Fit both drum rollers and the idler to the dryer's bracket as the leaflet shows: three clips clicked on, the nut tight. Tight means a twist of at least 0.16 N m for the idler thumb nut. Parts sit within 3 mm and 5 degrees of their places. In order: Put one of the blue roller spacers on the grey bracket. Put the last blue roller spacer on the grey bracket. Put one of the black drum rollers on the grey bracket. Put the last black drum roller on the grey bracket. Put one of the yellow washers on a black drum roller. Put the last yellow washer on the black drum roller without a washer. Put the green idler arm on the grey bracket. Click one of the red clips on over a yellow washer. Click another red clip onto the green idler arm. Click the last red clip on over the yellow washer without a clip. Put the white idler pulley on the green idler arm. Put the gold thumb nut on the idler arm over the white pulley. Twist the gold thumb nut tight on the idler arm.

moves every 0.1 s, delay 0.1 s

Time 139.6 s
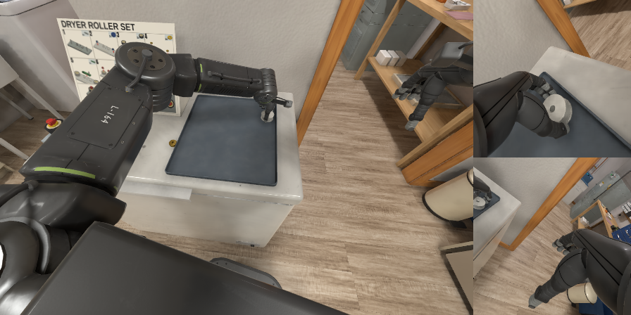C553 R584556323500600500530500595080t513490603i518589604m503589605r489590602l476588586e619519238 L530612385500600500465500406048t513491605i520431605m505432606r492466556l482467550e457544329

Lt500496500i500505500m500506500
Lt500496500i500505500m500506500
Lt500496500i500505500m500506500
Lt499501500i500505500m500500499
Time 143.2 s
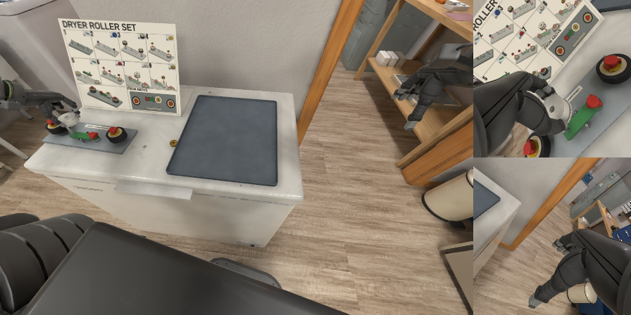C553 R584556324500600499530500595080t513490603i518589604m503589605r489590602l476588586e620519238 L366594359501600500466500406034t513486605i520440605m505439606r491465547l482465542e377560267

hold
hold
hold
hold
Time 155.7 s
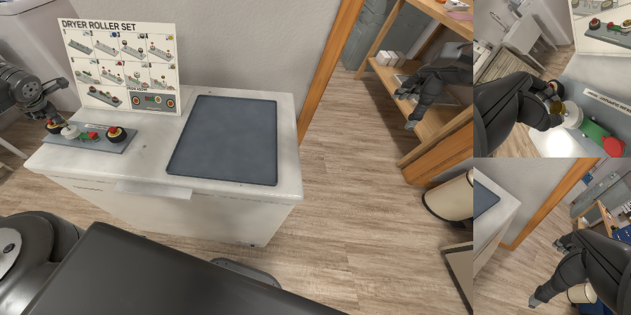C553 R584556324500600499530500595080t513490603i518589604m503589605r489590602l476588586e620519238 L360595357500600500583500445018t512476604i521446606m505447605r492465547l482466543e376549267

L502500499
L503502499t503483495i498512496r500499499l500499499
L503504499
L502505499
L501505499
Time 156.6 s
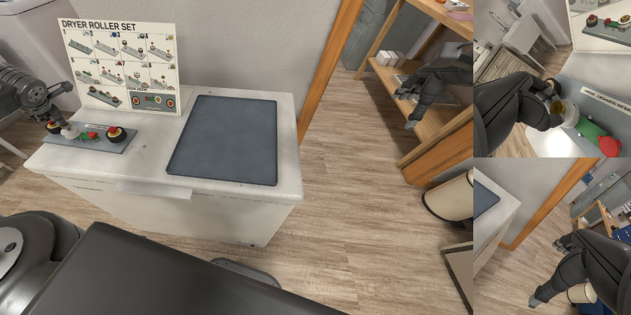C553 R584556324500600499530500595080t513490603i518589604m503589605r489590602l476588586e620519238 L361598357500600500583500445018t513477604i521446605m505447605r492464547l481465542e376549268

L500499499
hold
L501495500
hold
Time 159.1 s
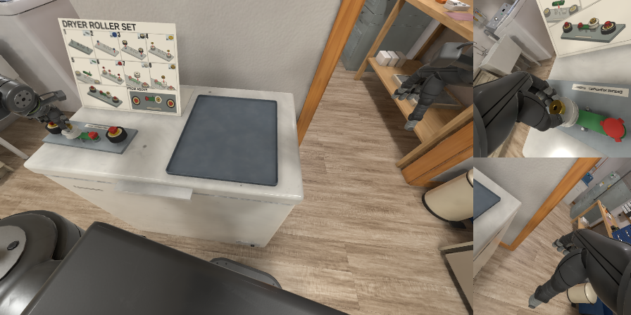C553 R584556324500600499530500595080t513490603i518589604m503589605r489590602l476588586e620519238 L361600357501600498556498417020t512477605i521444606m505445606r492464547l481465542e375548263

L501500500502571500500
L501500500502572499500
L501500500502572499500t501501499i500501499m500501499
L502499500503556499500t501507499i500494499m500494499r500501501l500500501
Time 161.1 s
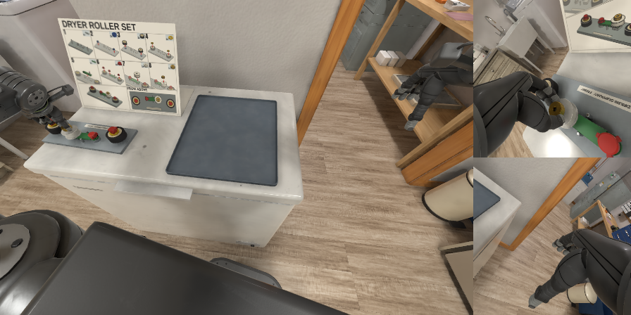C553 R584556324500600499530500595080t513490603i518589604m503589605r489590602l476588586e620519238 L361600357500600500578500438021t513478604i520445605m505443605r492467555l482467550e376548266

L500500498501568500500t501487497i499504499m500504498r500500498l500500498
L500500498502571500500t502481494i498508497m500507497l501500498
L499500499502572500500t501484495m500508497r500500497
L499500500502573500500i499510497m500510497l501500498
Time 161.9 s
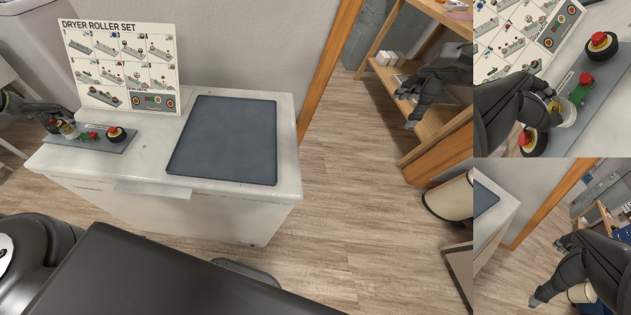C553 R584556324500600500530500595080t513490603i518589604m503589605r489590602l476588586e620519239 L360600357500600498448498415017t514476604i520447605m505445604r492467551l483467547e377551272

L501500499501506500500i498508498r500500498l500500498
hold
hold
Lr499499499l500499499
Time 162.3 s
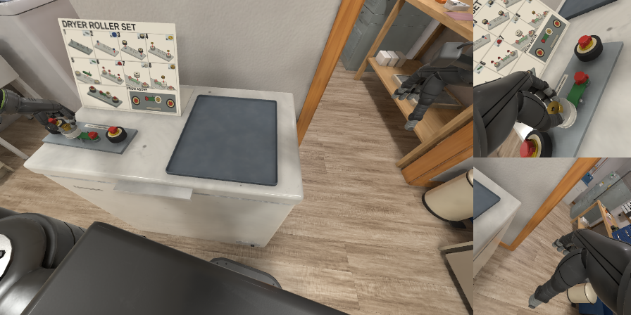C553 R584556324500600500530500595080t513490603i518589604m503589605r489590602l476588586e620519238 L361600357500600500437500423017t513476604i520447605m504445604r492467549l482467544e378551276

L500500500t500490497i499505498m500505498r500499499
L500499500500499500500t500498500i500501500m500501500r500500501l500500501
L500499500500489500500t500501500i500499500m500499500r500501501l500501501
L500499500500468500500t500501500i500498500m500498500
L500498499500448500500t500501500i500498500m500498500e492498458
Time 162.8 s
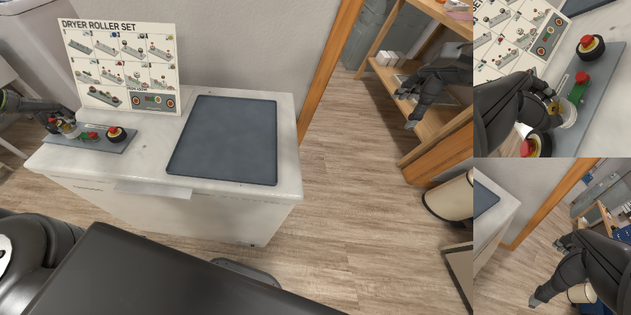C553 R584556324500600499530500595080t513490603i518589604m503589605r489590602l476588586e620519238 L361600357500600499441499419021t513478604i520446605m504444604r492467549l482467544e377551275

L501496498501435500500t500502500i500498500m500497500
L502494498502429500500t500504500i500494500m500495500r500500501l500500501e495490466
L503494500503428500500t500504500i500493500r500500503e498489482
L503495501503427501500t499503500i500495500m501498501l500499503e500493501
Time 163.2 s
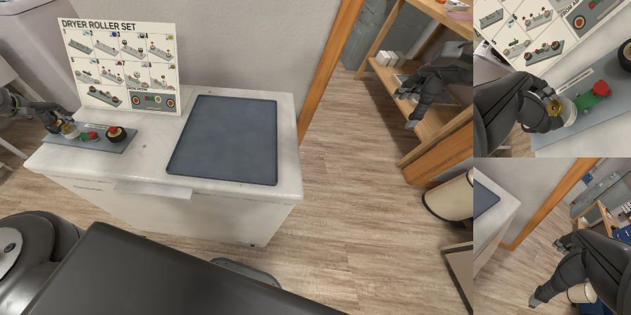C553 R584556324500600499530500595080t513490603i518589604m503589605r489590602l476588586e620519239 L361600356500600497508497400028t513480604i520441605m504439604r492467550l482467545e375549263

L502496502503426501500t499502500i500499500l500500503e502498517
L500497501503434502500t499495500i500505500m501503500r500499504l501500504e504501526
L499497501502456502500t500495500m500505500
Li500505500m500505500
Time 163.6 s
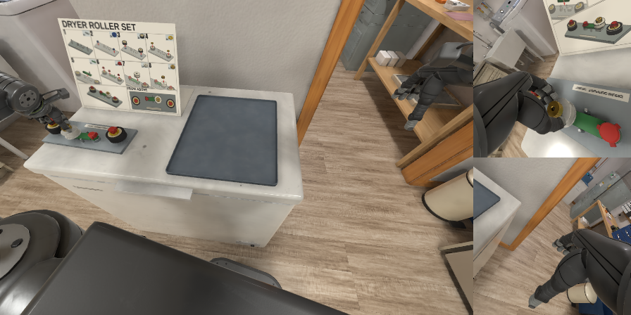C553 R584556324500600499530500595080t513490603i518589604m503589605r489590602l476588586e620519238 L361600357501600500575499434028t512480604i520440605m505440605r492467554l482467549e375548265

L499498499500492501500t500497500i500505500m500505500
L500499498t500501500i500501500m500501500
Lt501493498i499503499m500504498r500500499l500500499
Lt501485496i499506498m499507497r500500497l500500498
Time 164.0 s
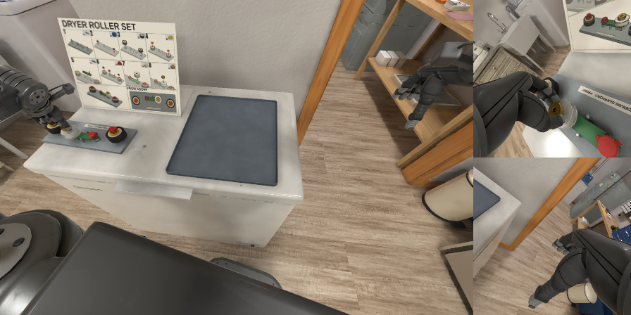C553 R584556324500600499530500595080t513490603i518589604m503589605r489590602l476588586e620519238 L361599357500600500582500443022t513478604i520445605m505443606r492466555l483467550e376548268

Lt502483495i499507498m499508497
Lt501486496r500500498l500500498
Lt500490497i500505499m500507498r500500498l500500498
Lr500500498
Lr500500498l501500498
L501498498t500489497r500500498
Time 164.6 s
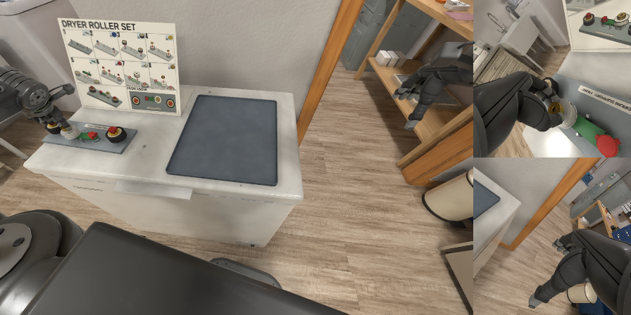C553 R584556324500600499530500595080t513490603i518589604m503589605r489590602l476588586e620519238 L361599357500600500582500443018t513475604i520446605m505444605r492466551l482467546e376548268

hold
Lr500500498l500500498
hold
hold
L500499499500523500500
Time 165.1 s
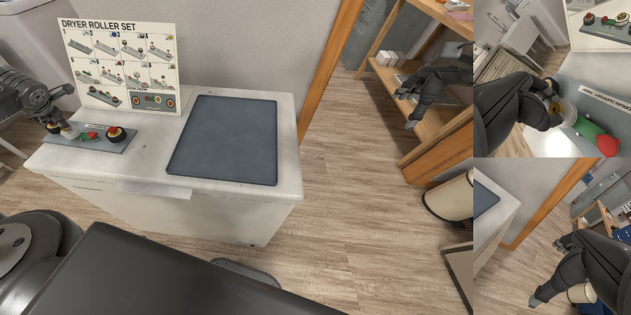C553 R584556324500600499530500595080t513490603i518589604m503589605r489590602l476588586e620519238 L361599357500600500582500443018t513475604i520446605m505444605r492467549l482467544e376548267

L500500498500546500500r499499499l500499499
L500500498500563500500e496501476
L500500497501569500500t500485496i499507498m500509497
L499501498501570500500t500484495r500499499l500499500
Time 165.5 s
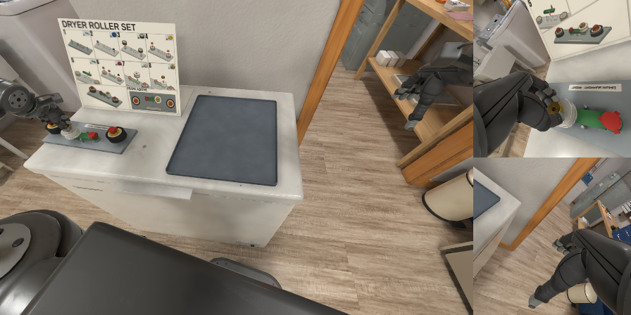C553 R584556324500600500530500595080t513490603i518589604m503589605r489590602l476588586e620519238 L361600357501600498547498412018t513475604i520446605m505444605r491466548l482466543e375547263

L498502500502570499500i498508497m500510496
L498502500502571499500r500499500
L499502501503572499500t500487496i499506498m500508497r500499500
L499501501503555499500t500494498i500502499m500503499
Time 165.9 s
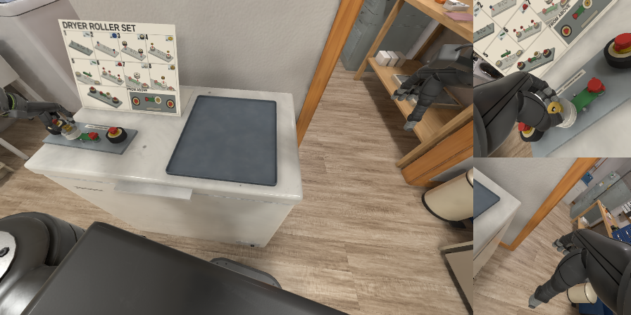C553 R584557324500600500530500595080t513490603i518589604m503589605r489590602l476588586e620519239 L360601357500600497472497404017t514475604i519447604m505444605r492465547l482465543e375551265

L500500501503531499500t499500500i501499501m500499501r500501500
L500501500501495500500t499500500i500498501m500498501r500501500
L500500499500463500500t499501500i500498500m500497500
L500497498500442500500t499502500i500498500m500497500e492496458
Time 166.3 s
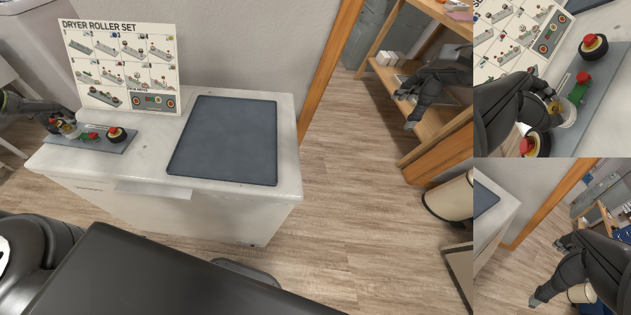C553 R584557324500600499530500595080t513490603i518589604m503589605r489590602l476588586e620519238 L361601357500600499446499416021t514477604i520445605m505443605r492465547l482465543e377551273

L501494498502433500500t500504500i500496500m500496500
L502494499503430500500t499505500i500495500m500496500r500500502l500501501
L503495501503429500500i499495500m500498500r500501505l500502504
L503496502503428501500t499503500i500497500r500501504l500501503
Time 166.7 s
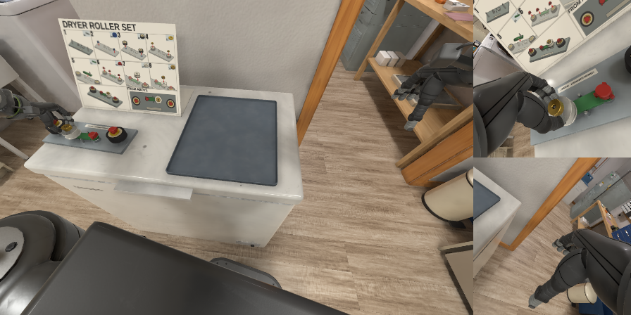C553 R584556324500600499530500595080t513490603i518589604m503589605r489590602l476588586e620519239 L361600356500600497517497401030t513481604i520440605m505438605r492466548l482466544e375549262

L501496502503427501500t500499500i500501500m500501500r500500506l501501505
L500497501503442502500t500495500i500504500m500505500
Lt500496500i500505500r500500503
L500498499501486501500t500496500i500505500m500505500l500500501
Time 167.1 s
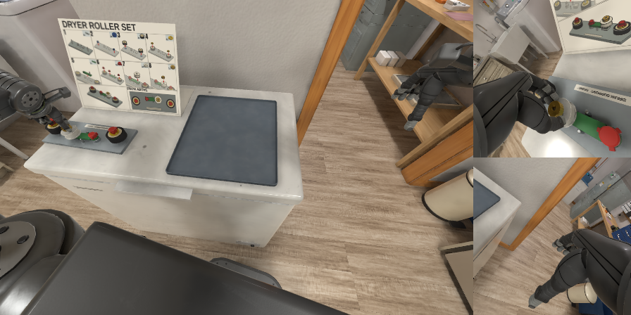C553 R584556324500600499530500595080t513490603i518589604m503589605r489590602l476588586e620519238 L361600357501600500578499437027t513479604i520440605m505441605r492466555l482467549e375547265

L500498498500498501500t500497500i500505500m500505500
L500499498499518500500t500501500i499500500m500501500e498503491
L501500499499540500500t500494498i499502499m500504498r500500499l500500499
L501501499500557500500t501486496i499506498m500507497r500500497l500500498
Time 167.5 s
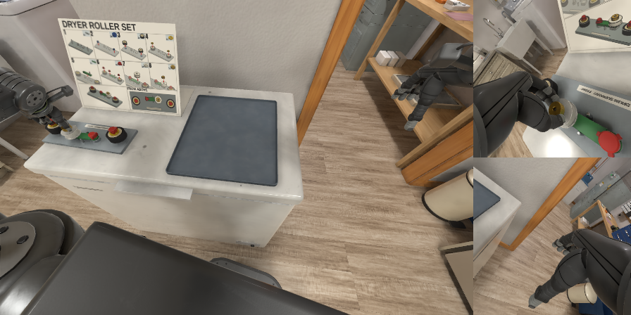C553 R584556324500600499530500595080t513490603i518589604m503589605r489590602l476588586e620519238 L361600357501600500576500435022t513478604i520444605m505443606r492466555l482467550e376547266

L500500498501566500500t501482495i499508498m500508497
L499500498501569500500t501484495r500500498l501500498
L499501499501569500500i499509498m500510497r500500498l501499498
L498501500502570500500r500500498
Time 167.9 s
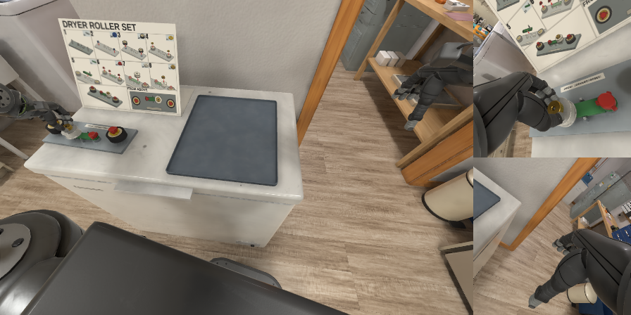C553 R584556324500600500530500595080t513490603i518589604m503589605r489590602l476588586e620519239 L361600357500600497514497401019t514475604i519444605m505443605r492466552l482467547e375547261

L499501501502572499500t500485495r500500498l500500498
L500500501503561499500r500500498l500500498
L500500501503540498500
L500500501502520499500m499508497r500500498l500499498
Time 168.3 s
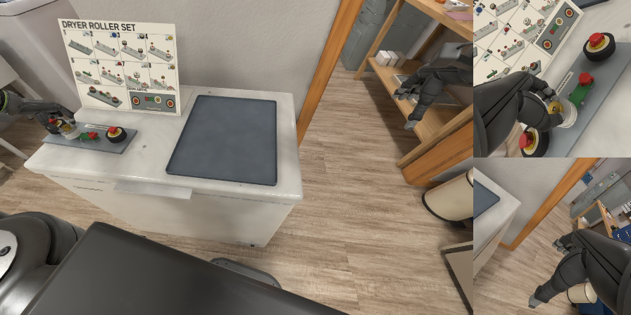C553 R584556324500600500530500595080t513490603i518589604m503589605r489590602l476588586e620519239 L360600357499600498445498416018t514476604i519446605m506444605r492466550l482467545e376550272

hold
hold
Lt499483495r500499499l500499499
hold
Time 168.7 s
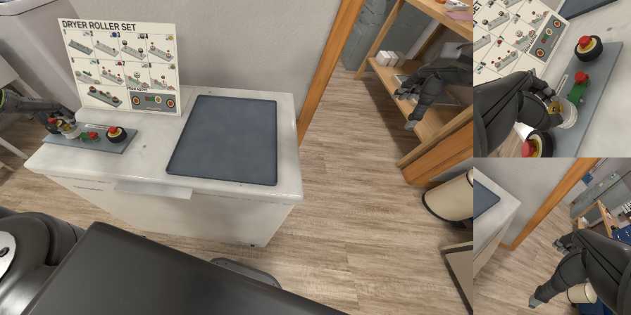C553 R584556324500600500530500595080t513490603i518589604m503589605r489590602l476588586e620519239 L360600357500600500436500423018t514476604i519446605m505445605r492466548l482466543e378551276

Lt499487496i500505498m500506498
L501501500500499500500t500496499i500502500m500502500
L501501500500494500500t500501500i500499500m500499500r500501501l500501501
L500501500500475500500t500501500i500499500m500499500
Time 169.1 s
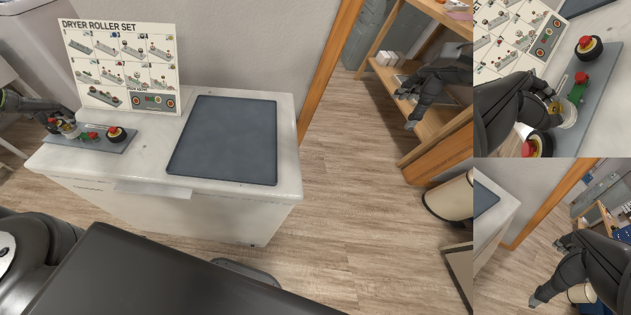C553 R584556324500600500530500595080t513490603i518589604m503589605r489590602l476588586e620519239 L361600357500600499437499422020t514477604i520445605m505444605r492466548l482465543e378551276

L500500499500454500500t500501500i500498500m500498500e490498462
L500497498500438500500t500502500i500497500m500497500
L502494498502432500500t500504500i499495500m500495500r500500501
L502494499503431500500t499504500i500495500m500495500r500500503l501501503e497487477
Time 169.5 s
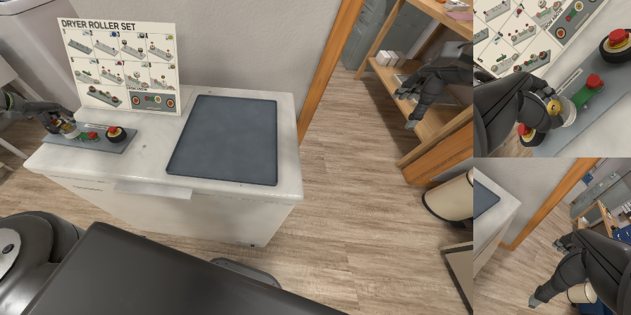C553 R584556324500600499530500595080t513490603i518589604m503589605r489590602l476588586e620519238 L360601357500600497482497402025t514479604i520442605m505441605r492467549l482466544e376550267

L503495501503431500500t499504500i500496500m500498500r500501503l500501503e499492494
L503496502503429501500i500498500r499499504
L501497501503429501500t499498500i500501500m501501500r499499505l500500504
L500497501503445502500t500495500i500504500m501505500
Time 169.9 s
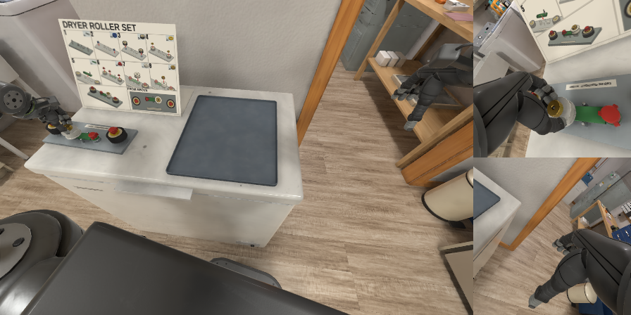C553 R584557324500600499530500595080t513490603i518589604m503589605r489590602l476588586e620519239 L361601357502600498556497417033t513483604i520438605m505438605r492467553l482467547e375547262

L499497500502468502500r500500502
Lt500496500i500504500m500505500
Lt500497500i500504500m500505500
Lt500497500i500504500m499500500
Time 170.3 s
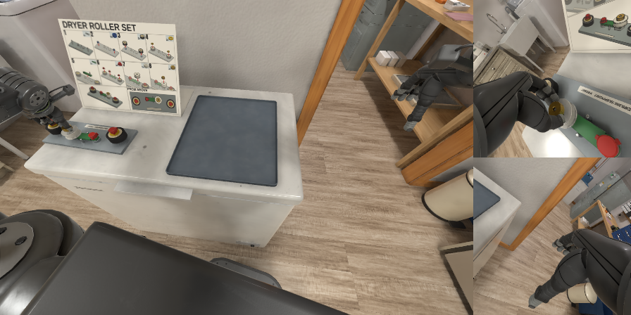C553 R584557324500600499530500595080t513490603i518589604m503589605r489590602l476588586e620519238 L361600357500600501582500443023t513478604i520442605m506443605r491466556l482467550e376548267

Lt500499500i500499500m500502499
Lt500492498i500502499m500505498r500500498l500500499
Lt501487496i499505498m500508497l500500498
L501499498500509500500r500500497l501500498
L501500498500530500500m499508497l501500498
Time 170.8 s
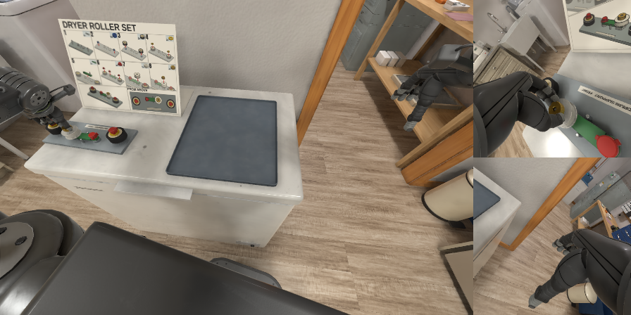C553 R584557324500600499530500595080t513490603i518589604m503589605r489590602l476588586e620519238 L361600357500600500582500443019t514476604i519445604m506444605r492466554l482467548e376548268

L501500498500551500500t500489497r500500498l501500498
L500500498500564500500t499487496i500506499r500500498l500500498e497501481
L499500498501569500500t499485495i500507499m500509497r500500498l500500498
L499501499501570500500t500484495m500510497r500500498l500500498
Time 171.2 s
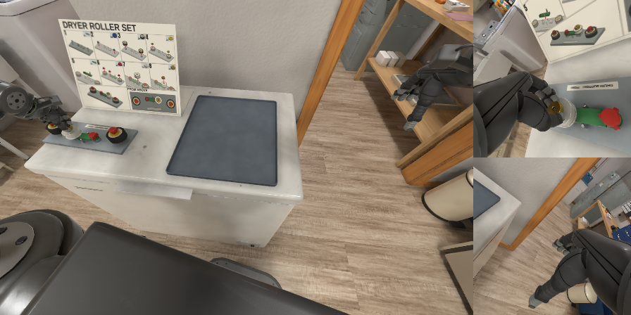C553 R584556324500600500530500595080t513490603i518589604m503589605r489590602l476588586e620519239 L361600357501600498541498409018t514475604i520445604m505444605r492466551l482467546e375547263

L498501500502570500500t500484495i499507498r500500498
L499502501502572499500r500499498l500499498
L499501501503568499500t500489497i499505499m500507498r500500499l500500499
L500501502503548499500t500496499i500501500m500502500r500500501l500500501
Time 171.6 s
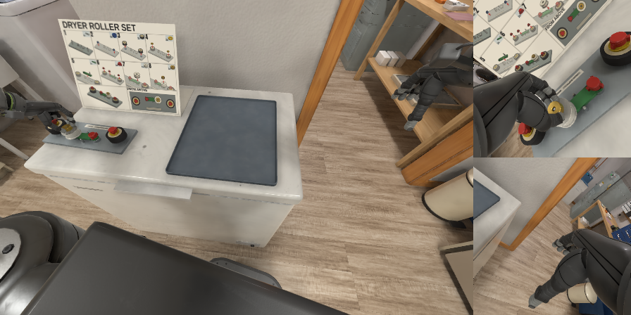C553 R584556324500600500530500595080t513490603i518589604m503589605r489590602l476588586e620519239 L360600357499600497466497406018t514475604i520446604m505445605r492466549l482466544e375550266

L500501502502521499500t499500500i500499500m500499500
L500500500501484500500t499501500i500498500m500498500
L500499499500456500500t499501500i500498500m500497500
L501496497500439500500t499502500i500497500m500497500e492491458
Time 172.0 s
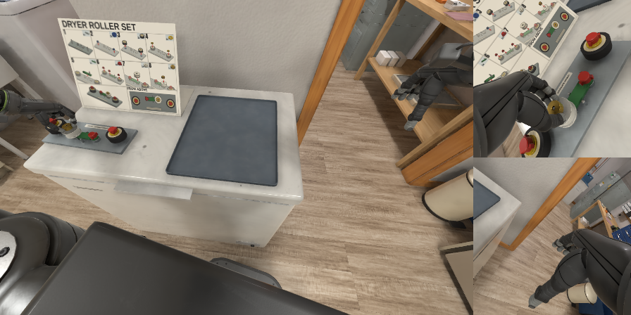C553 R584556324500600499530500595080t513490603i518589604m503589605r489590602l476588586e620519238 L360601357499600498450498413022t514477604i520444605m505443605r492466550l482466545e377551273

L502494498502432500500t499504500i500496500m500496500e495488465
L503494499503431500500e497489479
L503496501503430500500t500502500i500498500m500499500
L502496501503429501500t500502500r500500502l500500501
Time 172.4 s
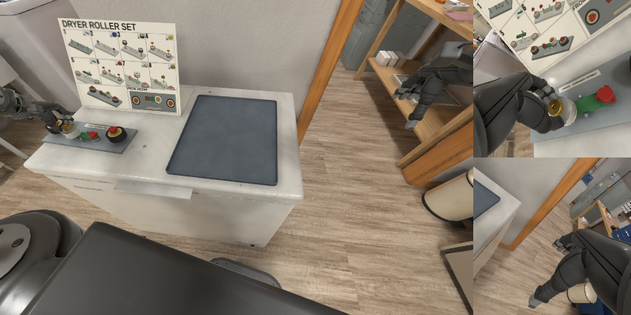C553 R584556324500600499530500595080t513490603i518589604m503589605r489590602l476588586e620519239 L361600357500600497522497402029t513480604i520440605m505439605r492466550l482466545e375548262

L501497501503430501500t499498500i500501500m501502500r500500505l500501505
L500497500502448502500t499496500i500504500m501504500r500500505
Lm500504500
L500498499501489501500t500497500i500504500m500499500
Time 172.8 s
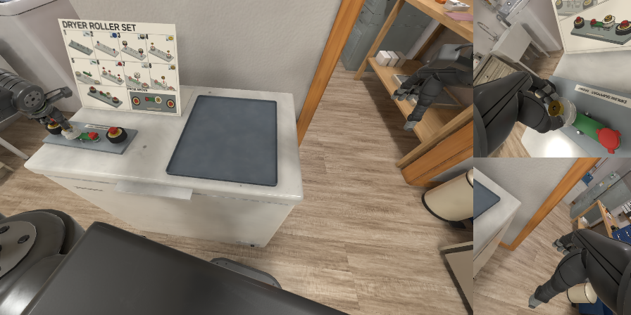C553 R584557324500600499530500595080t513490603i518589604m503589605r489590602l476588586e620519238 L361600357501600500579499438025t513478604i520441605m506441605r492466555l482467550e376547266

L500499499500501501500t500497500i500504500m500498500
L501499499500522500500t500499500i500499500m500501500
L501500499499544500500t501492498i499502499m500506499r500500499l501500499
L500500498500560500500t501487497i499505499m500508498r500500497l501500498
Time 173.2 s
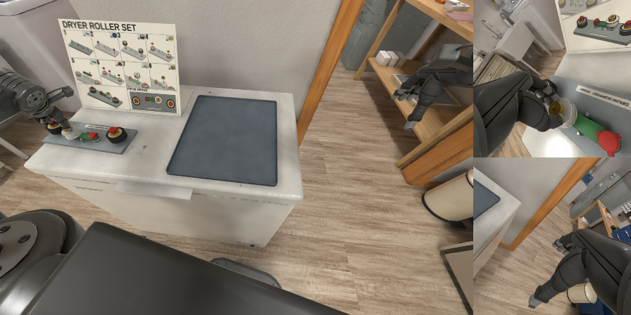C553 R584557324500600499530500595080t513490603i518589604m503589605r489590602l476588586e620519238 L361600357501600500574499433023t513477604i520443605m505441605r492466555l482467550e376547267

L500500498501567500500t501485495i499507498m500509497e498502485
L498499498502568500500t500485495i499507498m500510497l501500498
L498500500502569500500t499487495r500500498l501500498
L498500501502570499500r500500498
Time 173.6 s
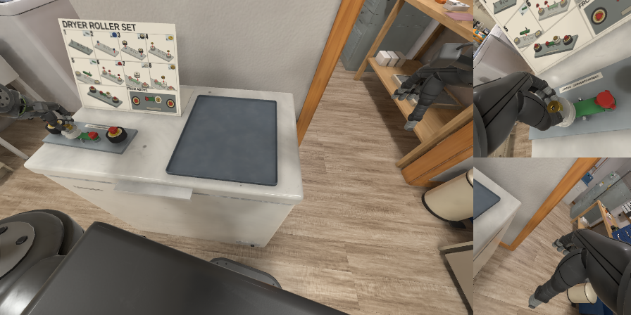C553 R584556324500600500530500595080t513490603i518589604m503589605r489590602l476588586e620519239 L361600357500600497511497401017t515473603i520445604m505443605r492466553l483467548e375546262

L499500501502572499500t498487495r500500498l500500498
L500499502503558498500r500500498l500500498
L501498502504536498500
Lt497486495r500500498l500499498
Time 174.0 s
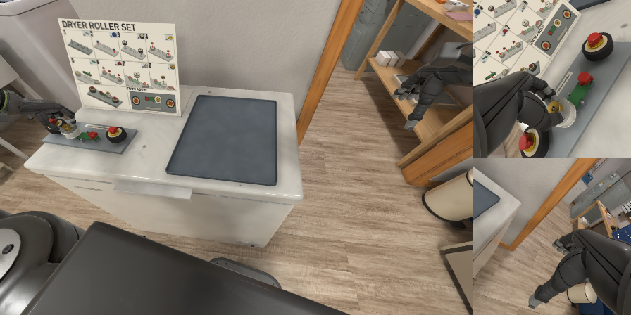C553 R584556324500600500530500595080t513490603i518589604m503589605r489590602l476588586e620519239 L360600357500600498443499418017t515474603i519446604m505444605r492467550l483467545e377550273

L501499499501506500500
hold
Lt496490497i500503499m500507497r500499499l500499499
Lt498495499i500501500m500504499
